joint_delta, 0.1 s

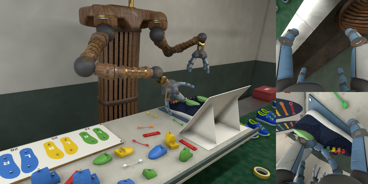R joints 49 72 -109 125 59 -39 -85, 548 62 114, 18 70 -69, -97 23 -2, 5, tips 0 -12 163, 117 0 177, -1 12 163, -117 0 177. L joints -56 -66 102 135 80 -115 96, 267 605 220, 0 0 -100, 0 -100 0, 195, tips 0 110 179, 110 0 179, 0 -110 179, -110 0 179. Torso joints 494. Base. Camera 1336 -947 557, -74 60 -31, 62 79 4

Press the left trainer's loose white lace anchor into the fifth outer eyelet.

R497497498496497499501495t500514488i500500500m502479482r501500501 L499500500499500500500500 B500500500
